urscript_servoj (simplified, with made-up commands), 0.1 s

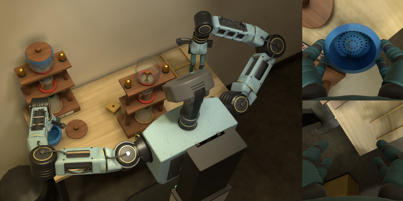R joints 131 64 -92 122 125 -109 94, 328 -225 331, 0 0 -100, 87 -50 0, 83, tips 19 -50 131, 19 49 131, -19 49 131, -19 -49 131. L joints 110 73 -126 98 93 -73 -27, 452 406 52, 0 0 -100, -65 76 0, 91, tips 19 54 131, 19 -54 131, -19 -55 132, -19 54 132. Torso joints 605. Camera -500 546 1671, 46 -32 -83, -50 -87 6
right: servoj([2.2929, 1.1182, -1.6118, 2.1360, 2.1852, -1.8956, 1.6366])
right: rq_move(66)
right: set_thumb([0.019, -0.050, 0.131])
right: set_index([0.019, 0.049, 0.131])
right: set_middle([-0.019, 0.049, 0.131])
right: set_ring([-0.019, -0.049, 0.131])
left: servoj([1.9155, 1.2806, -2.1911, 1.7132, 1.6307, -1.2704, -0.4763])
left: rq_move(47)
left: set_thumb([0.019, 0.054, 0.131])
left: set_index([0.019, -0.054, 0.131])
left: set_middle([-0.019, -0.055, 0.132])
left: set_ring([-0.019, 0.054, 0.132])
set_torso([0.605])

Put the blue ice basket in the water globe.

right: servoj([2.2931, 1.1192, -1.6116, 2.1369, 2.1853, -1.8957, 1.6366])
right: rq_move(67)
left: servoj([2.0045, 1.3114, -2.1279, 1.7541, 1.6552, -1.4166, -0.4635])
left: rq_move(81)
left: set_thumb([0.019, 0.033, 0.132])
left: set_index([0.019, -0.022, 0.130])
left: set_middle([-0.019, -0.023, 0.132])
left: set_ring([-0.019, 0.023, 0.133])
